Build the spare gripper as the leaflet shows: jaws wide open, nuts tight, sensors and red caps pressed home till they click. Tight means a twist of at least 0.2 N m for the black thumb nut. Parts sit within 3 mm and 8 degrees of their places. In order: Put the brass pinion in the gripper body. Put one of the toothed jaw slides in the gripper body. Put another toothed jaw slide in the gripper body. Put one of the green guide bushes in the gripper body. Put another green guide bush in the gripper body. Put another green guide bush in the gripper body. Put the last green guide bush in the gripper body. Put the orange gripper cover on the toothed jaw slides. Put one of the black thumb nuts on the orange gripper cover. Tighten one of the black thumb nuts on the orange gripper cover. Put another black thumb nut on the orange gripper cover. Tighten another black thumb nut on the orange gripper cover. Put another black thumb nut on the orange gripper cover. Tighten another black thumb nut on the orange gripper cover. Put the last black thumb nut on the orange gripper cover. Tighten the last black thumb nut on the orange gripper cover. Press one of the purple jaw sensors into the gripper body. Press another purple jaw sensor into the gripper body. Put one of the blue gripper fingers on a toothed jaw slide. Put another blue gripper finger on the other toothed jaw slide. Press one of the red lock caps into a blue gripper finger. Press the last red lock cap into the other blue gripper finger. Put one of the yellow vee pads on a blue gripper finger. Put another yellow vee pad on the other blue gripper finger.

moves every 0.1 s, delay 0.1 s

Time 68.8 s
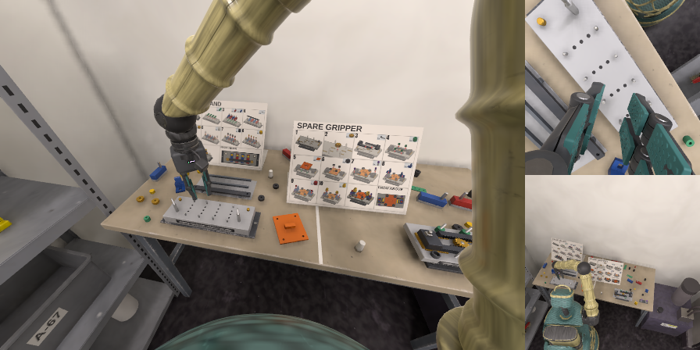C539 R449593349501600500412501452030e535467297

R448495494500465501500
R449495495500465501500e481523527
R449495495500466501500e479525526
R449496495500466501500e475526524
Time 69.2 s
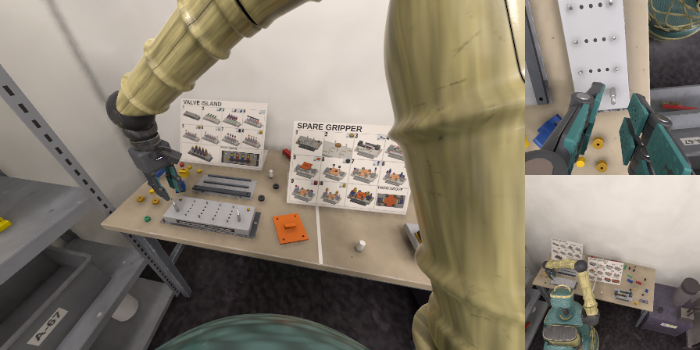C539 R426590348501600500449500414030e527476308

R450497495500466501500e473527521
R452502495500468501500e471528519
R457509495500471501500e474534524
R469518497500480501500e483535527
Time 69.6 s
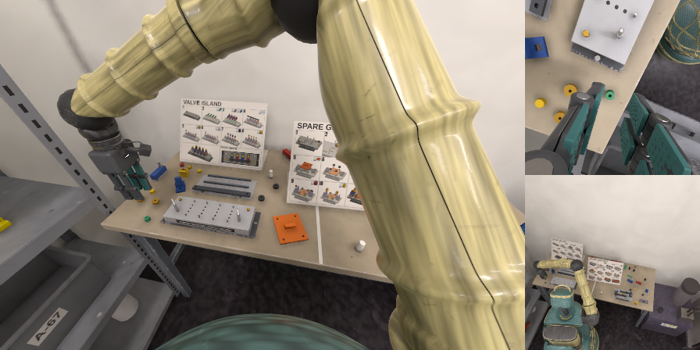C539 R405590346501600500497500400030e515488318

R482525499500488501500e488528519
R492526499501494501500e492518511
R497523498e497515511
R500513499500500500500e500510509
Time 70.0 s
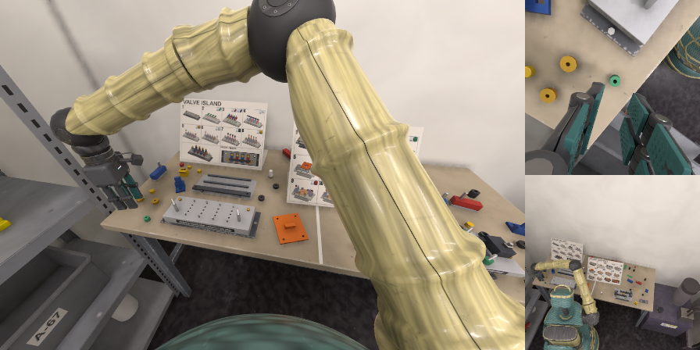C539 R398600345500600500514500401030e509501326

R501504501
hold
hold
hold
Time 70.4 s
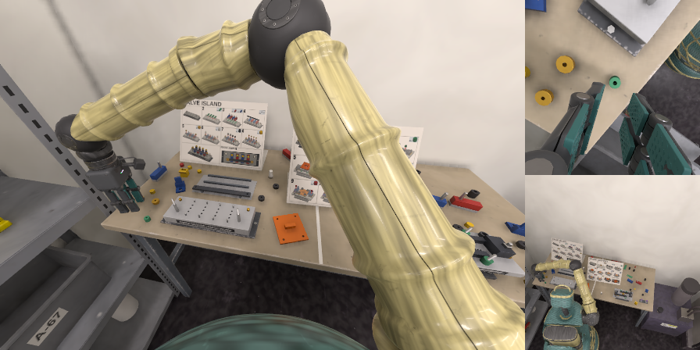C539 R398603345501600500514500401030e508504329

hold
hold
R499509500
R498518500e496509505
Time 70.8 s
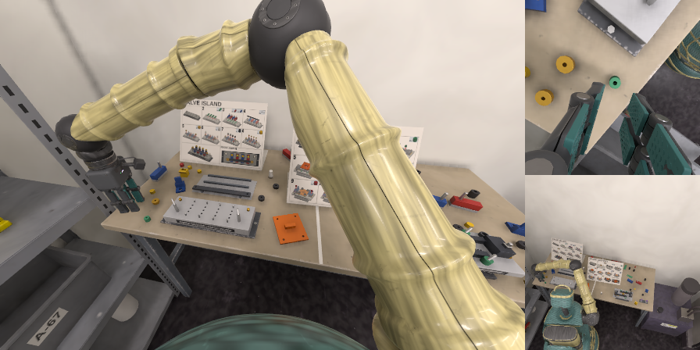C539 R397603346500600500514500401030e508503329

R498526499e499521515
R498529499e500524517
R499527500500500501500e498517510
R500521500e497510505
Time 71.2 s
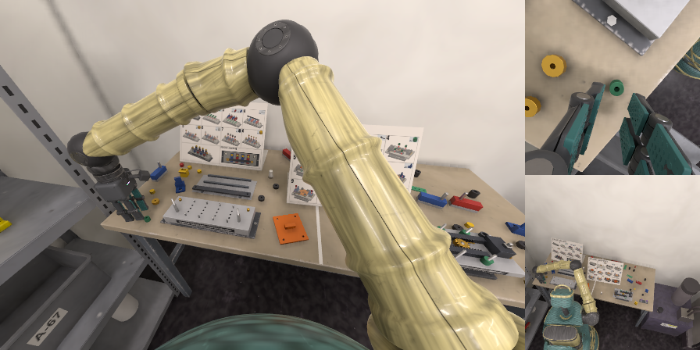C539 R397615345500600500514500401030e507511333

R500514499e497506502
R500509499e498503501
R500504500e499502501
hold
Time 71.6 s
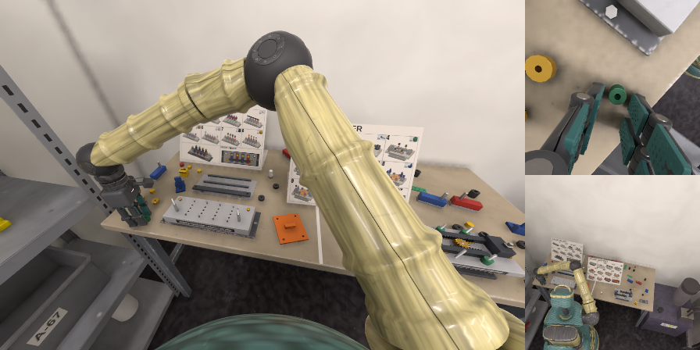C539 R397621345500600500514500401030e506514335

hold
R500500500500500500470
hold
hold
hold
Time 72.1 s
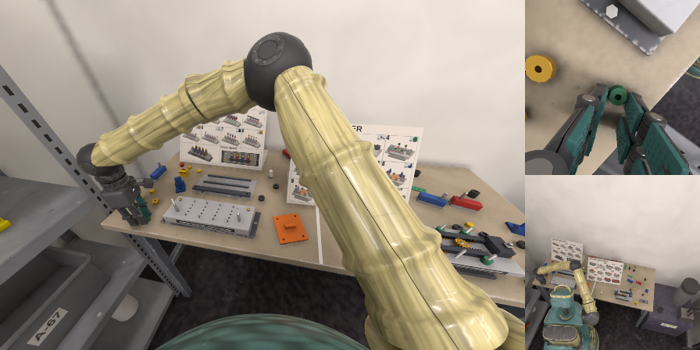C539 R397621345500600500514500401017e506514335

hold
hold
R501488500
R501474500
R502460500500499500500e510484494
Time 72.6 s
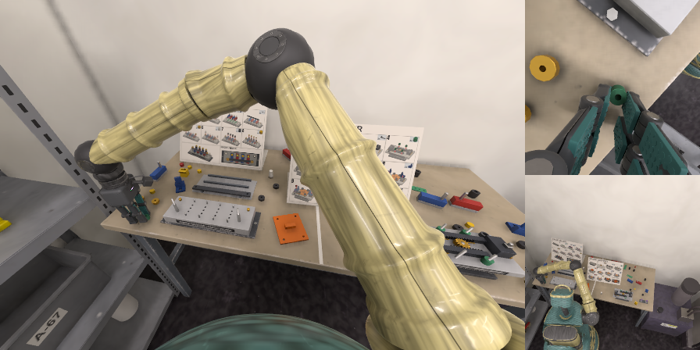C539 R397617345500600500514500401017e507513334

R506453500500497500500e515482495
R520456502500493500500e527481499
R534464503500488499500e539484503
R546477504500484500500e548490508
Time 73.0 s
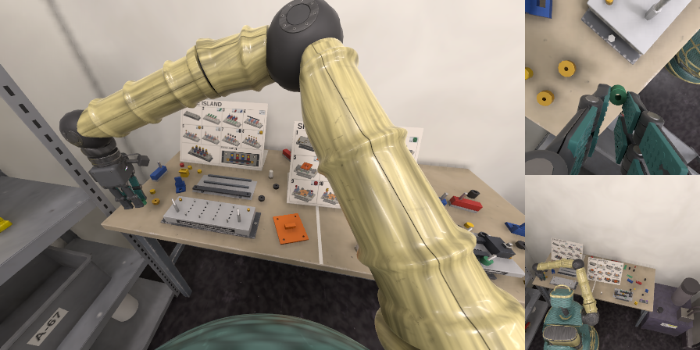C539 R403599346499600500522501402017e515505333

R552490505500482499500e553496511
R555497505499481499500e554500512
R555500504499480499500e555502511
R555501504500480499500e555504509
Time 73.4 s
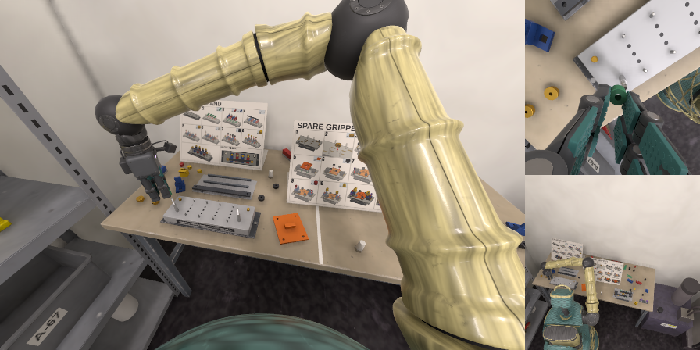C539 R426594347499600500548501412017e538502336

R555501505500481499500e555507507
R555501505499481499500e556509505
R556501505499480499500e556510503
R556501505500480499500e557511500
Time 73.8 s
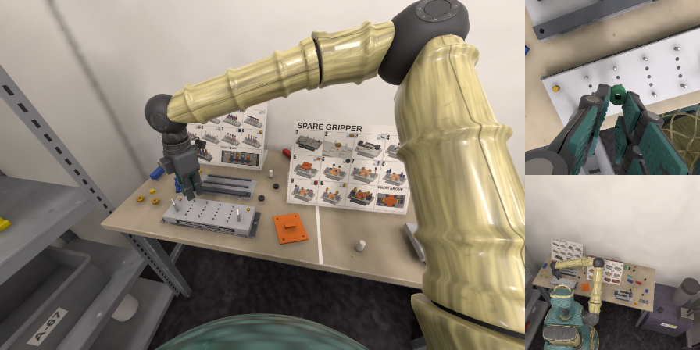C539 R450594349499600500572501430017e562504339

R555501504500480499500e556512497
R555501504500480499500e556514495
R555501505500481499500e556515492
R555501505499481499500e556517490
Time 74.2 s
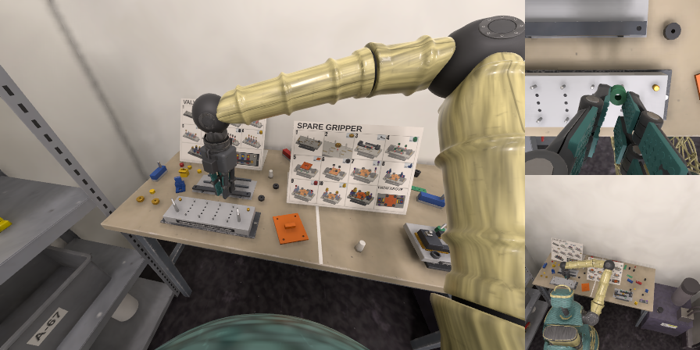C539 R474594350499600501589501455016e588510337

R555500505500480499500e555518487
R555500505500480499500e554518484
R555501504500481499500e552519481
R554501504500481499500e550520479
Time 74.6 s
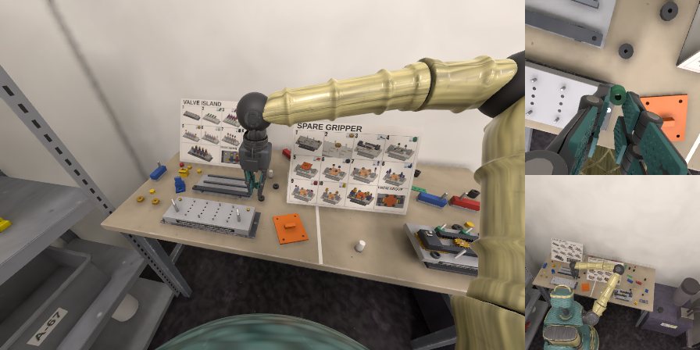C539 R498594352499600500599501483016e612518331

R550502504499482499500e545520479
R536506503499487499500
R520510502500493499500
R508508501500496499500
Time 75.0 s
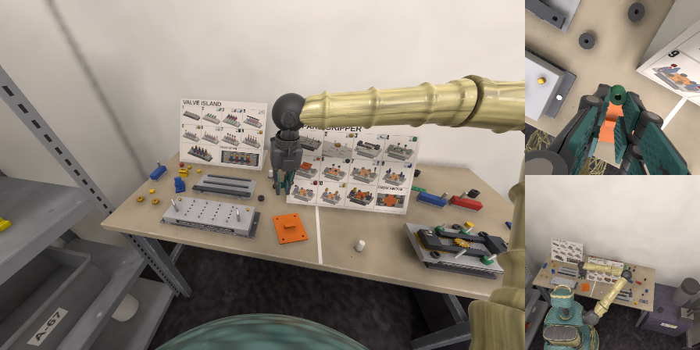C539 R517595353499600500600501505016e631526322

hold
hold
R500500500
hold
B500500494
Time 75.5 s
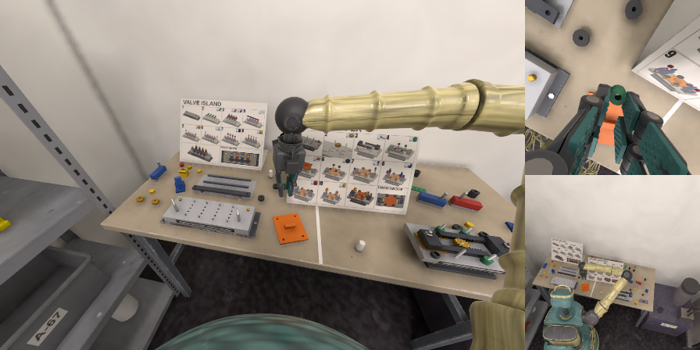C539 R518597353500600500600500508016e633527321

B500500482
B500500468
R502500499 B500500456
R502500499500501500500 B500500446
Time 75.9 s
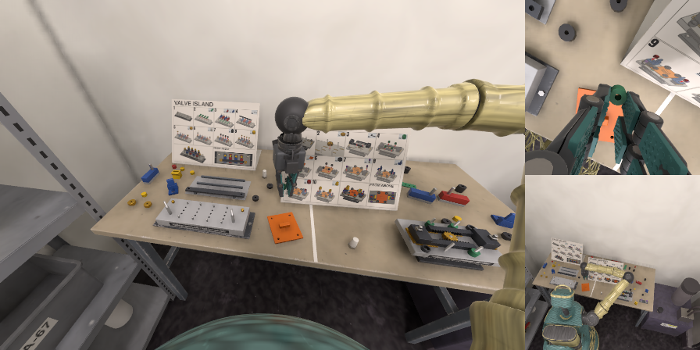C539 R518597353500600500600500508016e633527321

B500500437
B500500431
B500500427
B500500426
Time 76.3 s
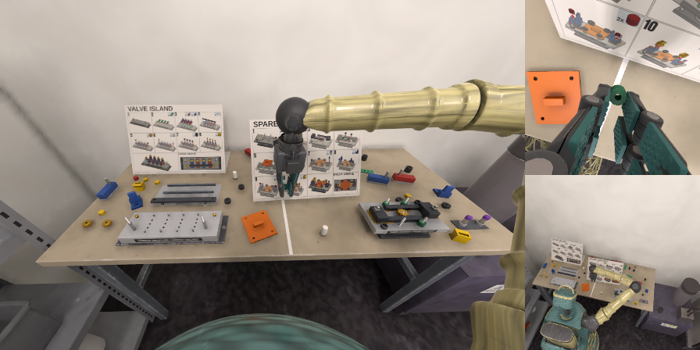C539 R519597353500600500600500507016e634527321

B500500428
B500500432
B500500438
B500500447
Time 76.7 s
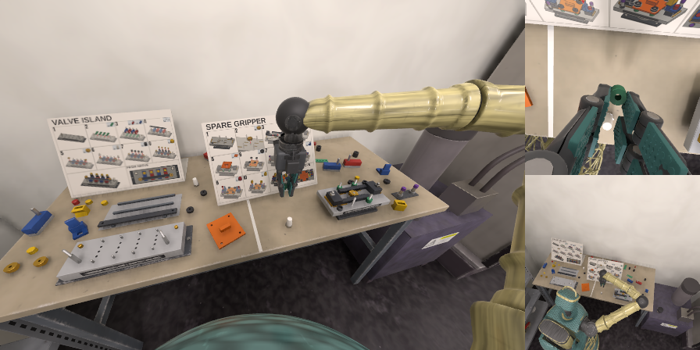C539 R519597353500600500600500507016e634527321

B500500458
B500500470
R498500500 B500500483
hold
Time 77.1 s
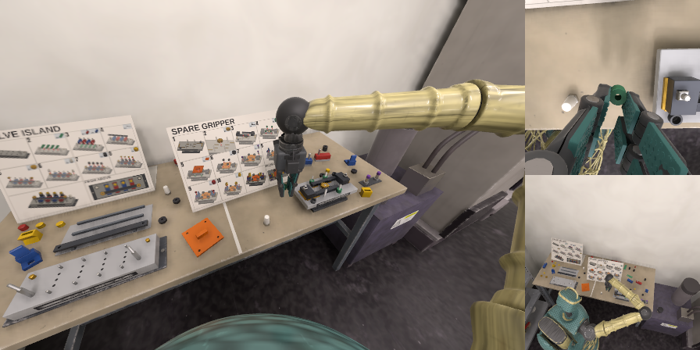C539 R519597353500600500600500507016e633527321

R498500501
hold
hold
hold
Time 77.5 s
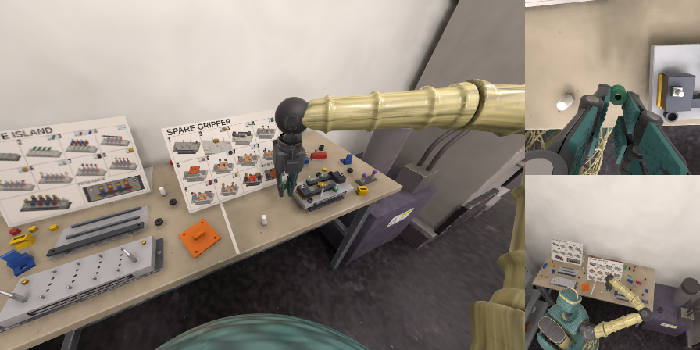C539 R518597353500600500600500507016e633527321

R509499501500498500500
R520498502500495500500
R532496502500492500500
R540495503500489500500e532515476
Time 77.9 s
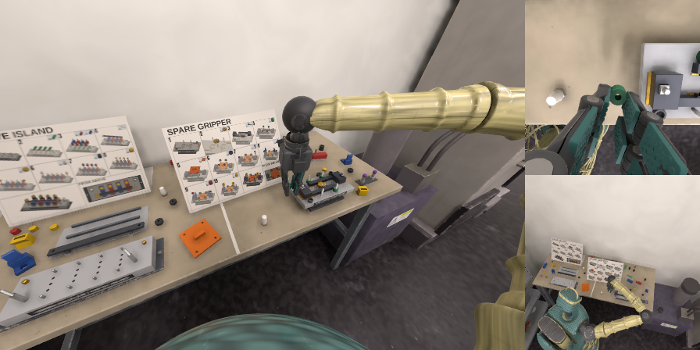C539 R524596354500600500599500512016e637528318

R544495504500488500500e535519473
R546495505500488499500e533517471
R545495504500488499500e530516471
R541496503500489499500e527515472
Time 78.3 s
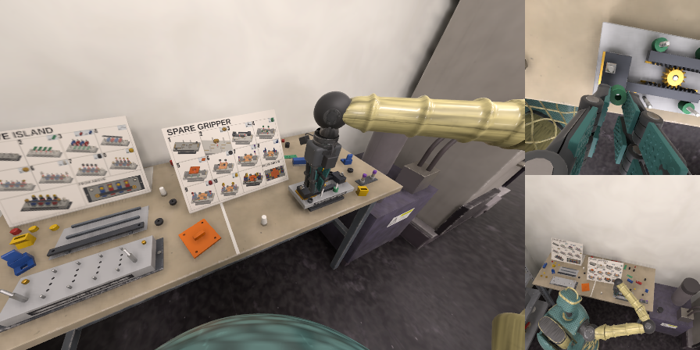C539 R544594355499600500595501530016e651535306

R528503502500493499500
R514510502500497499500
R504509501
R500505500
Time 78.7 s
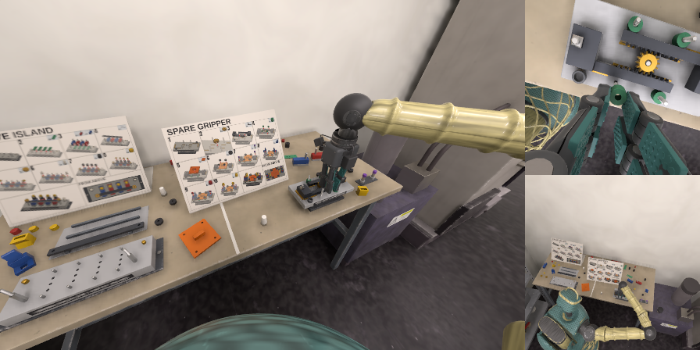C539 R555596356500600500592500539016e659541297

hold
hold
hold
R499504499
R498510498501499500500
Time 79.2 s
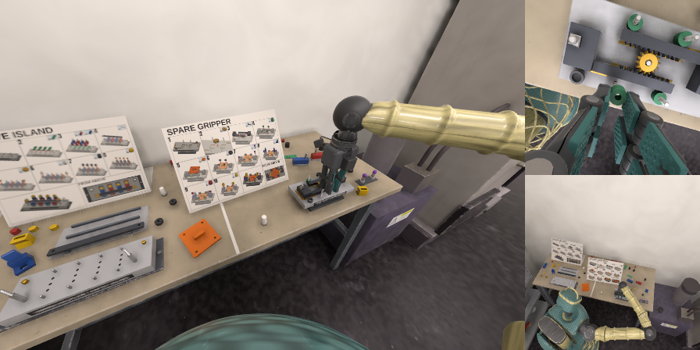C539 R555597356500600500592500539016e659541297

R499513499
R499513500
R499515500
R500517500e502509502
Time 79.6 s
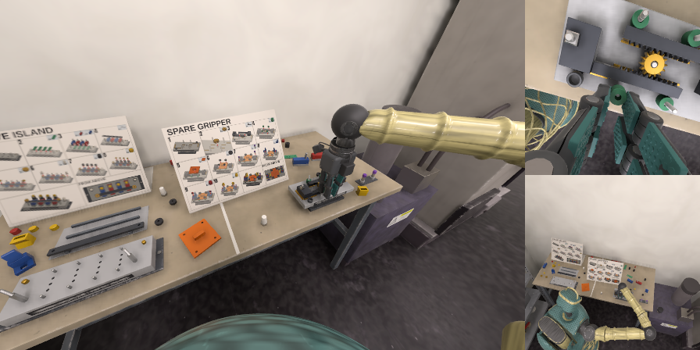C539 R554602356500600500592500539016e660543298

R500514500e502509502
R500509500
R499504500
hold
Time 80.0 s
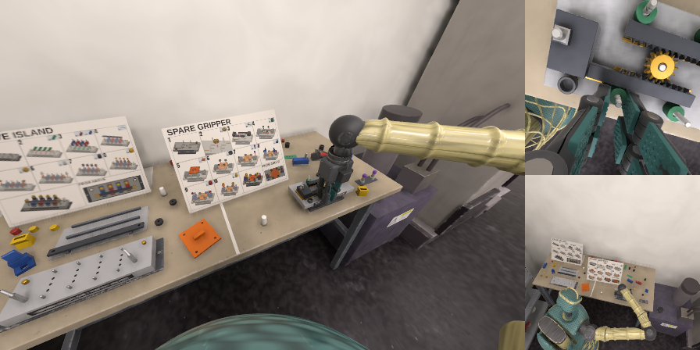C539 R555608356500600500592500539016e660546299

hold
hold
R500500500499500500510
R500500500499500500507
hold
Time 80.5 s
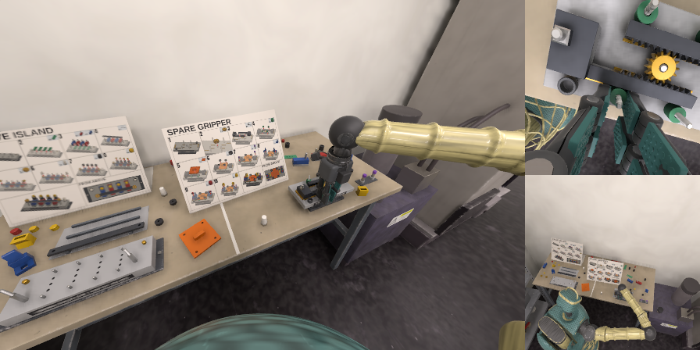C539 R555609356500600500592500539016e660546299

R499501499
hold
hold
R500490500
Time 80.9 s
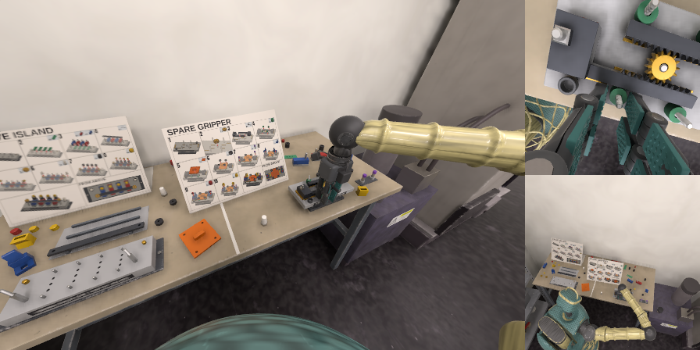C539 R555609356500600500592500539023e660546299

R498478499500501500500
R491467497500503500500
R482464495500506499504e488481508
R467476492500510499500
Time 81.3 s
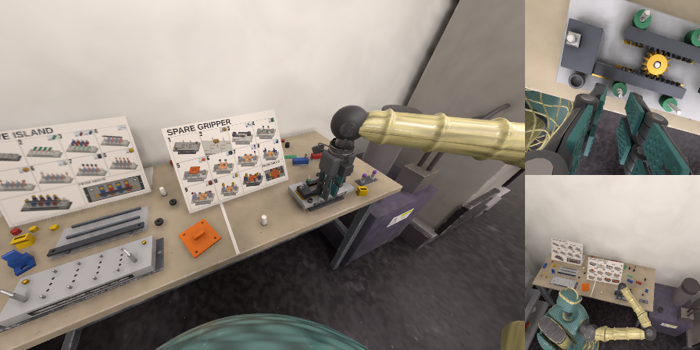C539 R553600355499600500593501537024e659542298

R455491488500515500500
R449500486500517500500e468478529
R448504485500517500500e464480531
R449506486499517501500e462480529
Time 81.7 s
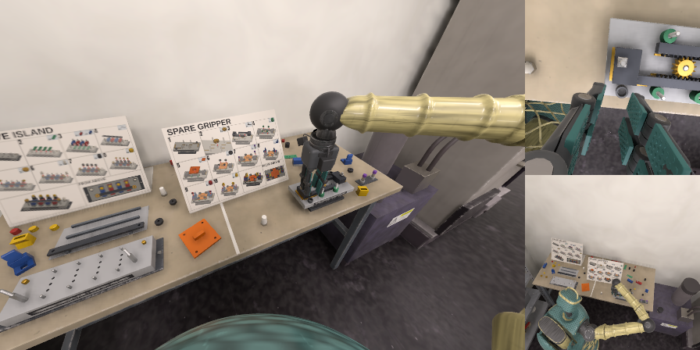C539 R536594351500600501598499518028e648532308

R449506486499517501500e459480528
R448506485500517501500e457480527
R448506486500517501500e455480525
R449506486500517501500e452481523
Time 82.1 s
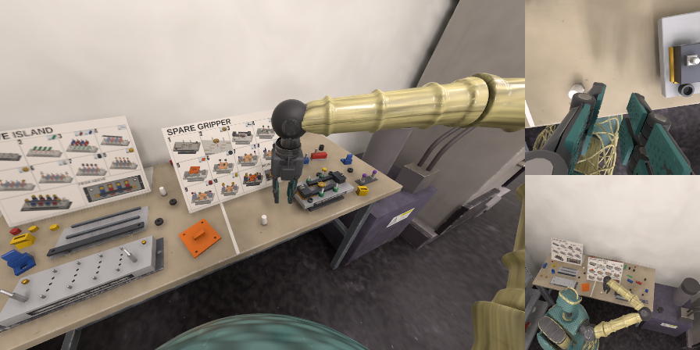C539 R513596345501600500600499492028e629522321

R449506485500517501500e450482521
R448505485500517501500e448483519
R448505486500517501500e447483517
R449506486500517501500e446484514
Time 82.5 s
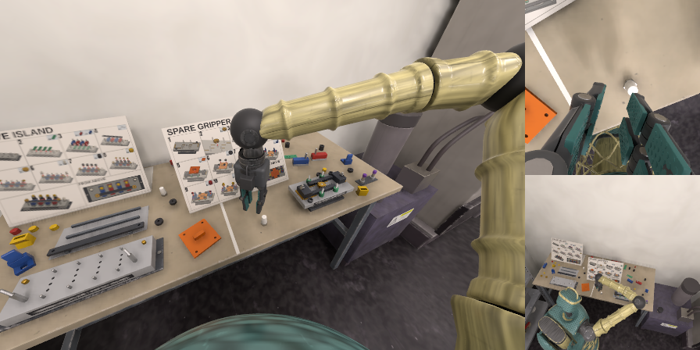C539 R491599339501600500594500466028e607514331

R449506486500517501500e445485511
R449506486500517501500e444487508
R449505486500516501500e445488505
R453507487500515501500e448490503
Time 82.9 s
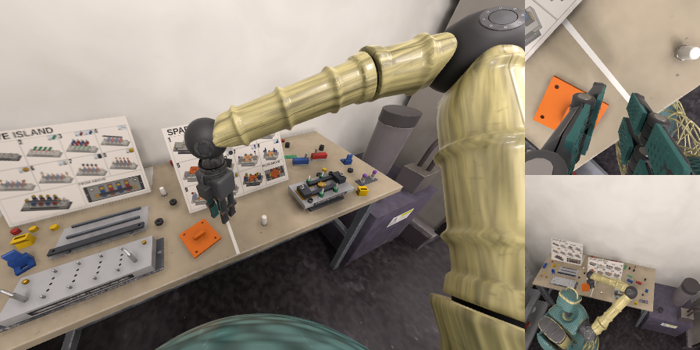C539 R468601333501600500582500443028e582507337

R459511489500514501500e454494503
R474516493500509501500
R489519497
R498512500500501501500
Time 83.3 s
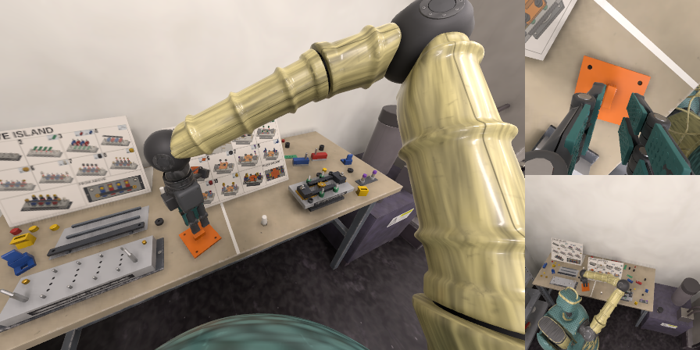C539 R452606329501600500570500428028e562504338

R499503500
R499500499
hold
hold
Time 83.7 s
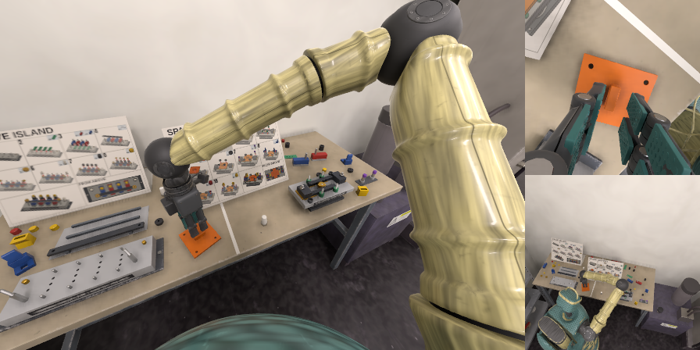C539 R450609329500600500569500428028e560504339

hold
R500509500
R500518500
R500521501e495511507
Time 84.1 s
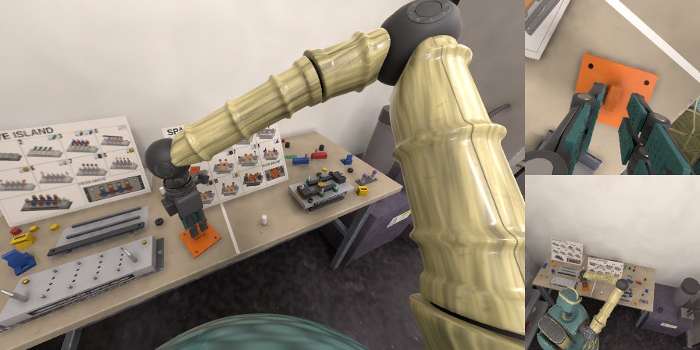C539 R450611329500600500569500428028e560505339

R499519500
R500515500
R500510500
hold
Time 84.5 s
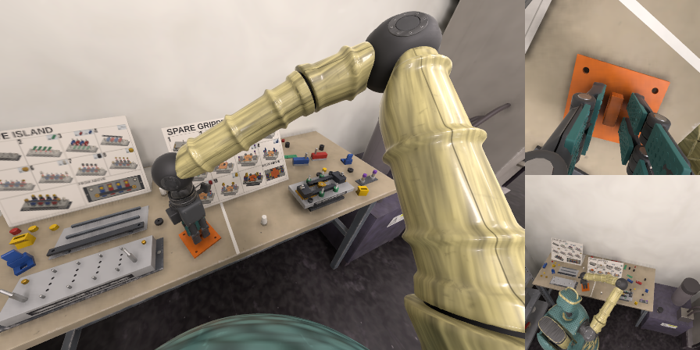C539 R450619329500600500569500428028e557508342

R500501499
hold
R500501500500500500473
hold
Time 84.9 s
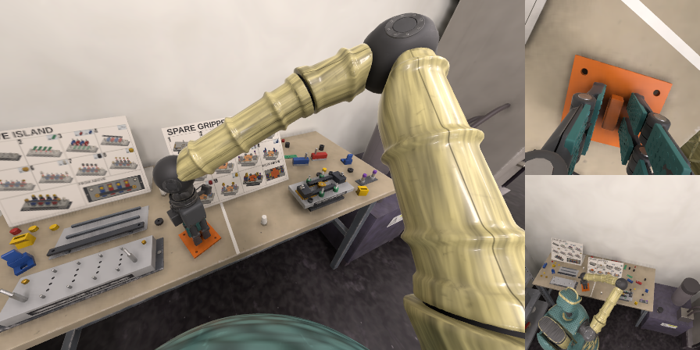C539 R450620329500600500569500428027e557509342

hold
hold
hold
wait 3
R500490499
